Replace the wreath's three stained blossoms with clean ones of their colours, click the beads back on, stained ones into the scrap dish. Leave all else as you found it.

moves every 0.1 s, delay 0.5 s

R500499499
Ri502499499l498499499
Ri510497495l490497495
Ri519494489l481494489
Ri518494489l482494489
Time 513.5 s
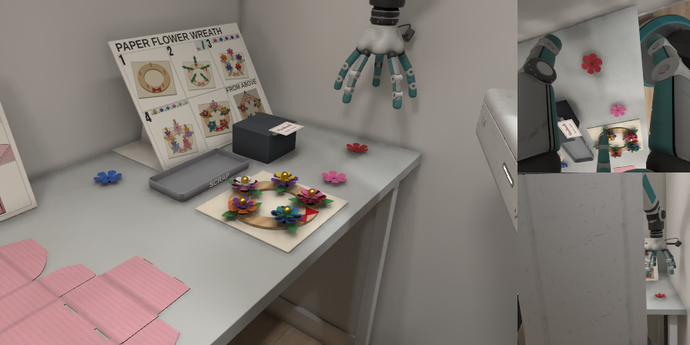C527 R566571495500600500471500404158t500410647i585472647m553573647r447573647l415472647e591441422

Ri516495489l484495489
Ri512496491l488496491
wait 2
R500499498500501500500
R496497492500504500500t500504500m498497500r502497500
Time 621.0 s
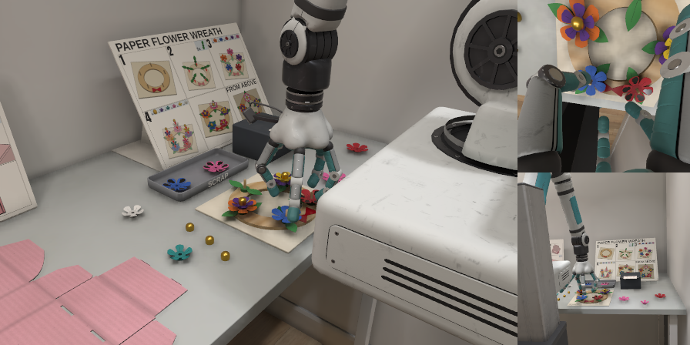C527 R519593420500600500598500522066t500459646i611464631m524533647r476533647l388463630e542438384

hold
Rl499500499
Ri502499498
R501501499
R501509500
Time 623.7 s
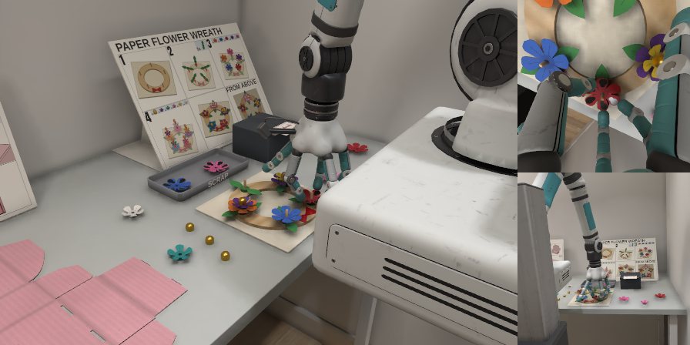C527 R527602431500600500584499554040t500471646i609465633m516522647r484522647l389464631e543444397

Rt500506498i499500501l504501503
Ri498501502l505502504
R501500499i498500501l504502504
R501497499l506502505
R501494499
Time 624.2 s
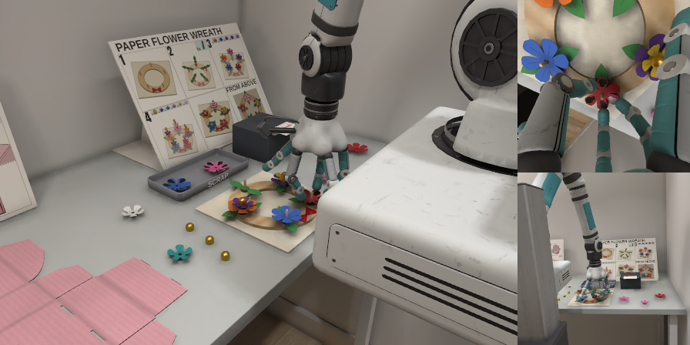C527 R527601431501600500584499554037t500472647i608465633m515521648r485521648l389464631e543444397

R501491499i496502503l503501502
R501489499i494502504
R501489499
R500489499l502500501
R498487500i498501502l503501502
R494485503500498500500
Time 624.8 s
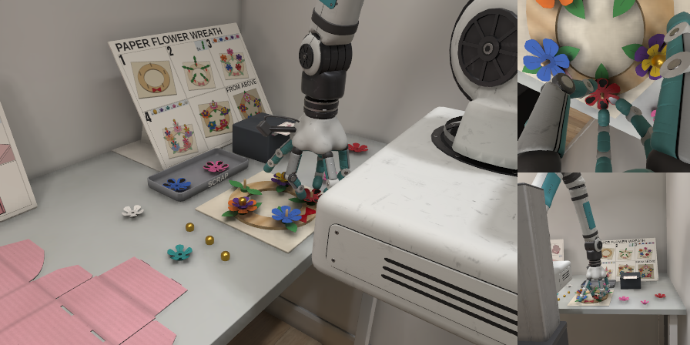C527 R527600431500600500584499554037t500472647i605466636m516521647r485522647l397467638e544443395

R487486506500491500500l503501502
R480487509500483500500i501500499
R473489513500476500500
R468492516499471501500
R466496517499468501500i499500500
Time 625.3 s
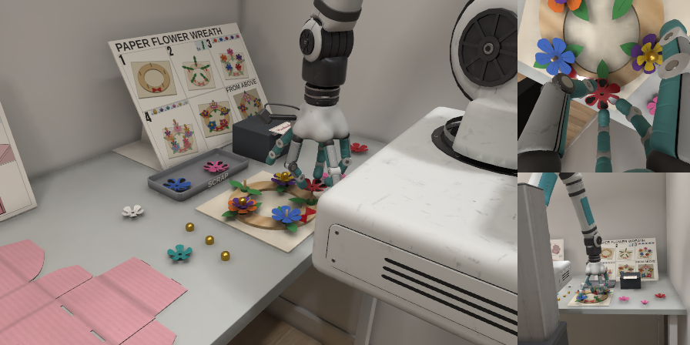C527 R527594431500600500584499554037t500472647i599468640m516521647r485521647l399467639e546440391

R464498518500466500500
R463499517500464500500
R463499516500462501500
R464499516500462501500
R464499516500462501500
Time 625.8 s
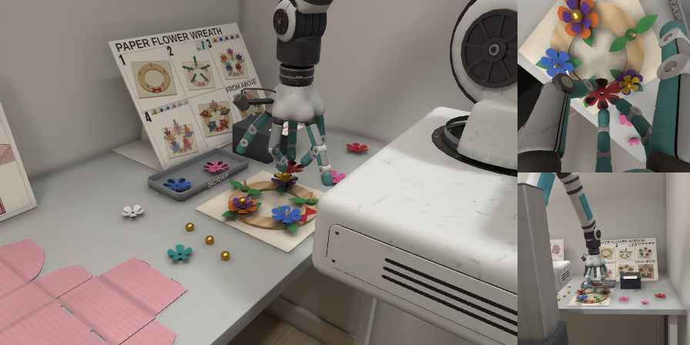C527 R514588437500600500559500581037t500472647i599468640m516521647r485521647l402468641e543440389

R463500517500463501500
R463503517500465501500
R465507516500467500500
R468511516501470500500
R475516513501474501500
